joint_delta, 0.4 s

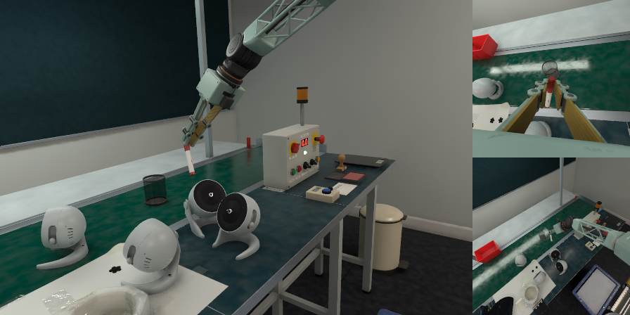R joints 9 61 54 31 34 -21, 1251 -99 248, 58 19 -79, -7 -96 -28, 19. Torso joints 158. Base. Camera 453 665 441, 60 -76 -24, -79 -61 -5

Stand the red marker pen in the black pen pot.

R473532441502458445481 B500500500
